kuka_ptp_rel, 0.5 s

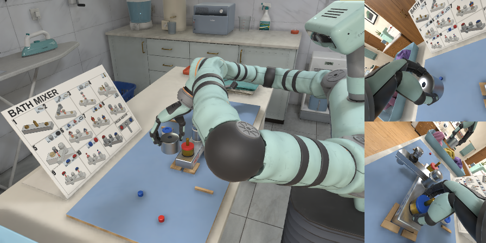R joints 78 53 -41 99 -111 89 130, 548 -93 74, 0 0 -100, 17 99 0, 41, tips 13 13 104, 20 67 105, 5 66 106. L joints 119 72 -78 114 121 -126 146, 547 217 185, 0 0 -100, -79 -61 0, 43, tips 12 -12 104, 20 -66 105, 5 -69 105. Torso joints 131. Base. Camera 264 759 587, 36 -79 -50, -92 -40 -3

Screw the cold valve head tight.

R: PTP_REL {A1 1.10, A2 -0.65, A3 -1.01, A4 -2.56, A5 2.63, A6 1.54, A7 -6.81}
R: GRIP(50.4)
R: SET_thumb({thumb_x -0.7, thumb_y -4.5, thumb_z 0.0})
R: SET_index({index_x 0.1, index_y 3.4, index_z 0.1})
R: SET_middle({middle_x 0.9, middle_y 3.1, middle_z -0.4})
L: PTP_REL {A1 -0.08, A2 -0.01, A3 0.03, A4 -0.06, A5 -0.07, A6 0.05, A7 -0.09}
L: GRIP(28.4)
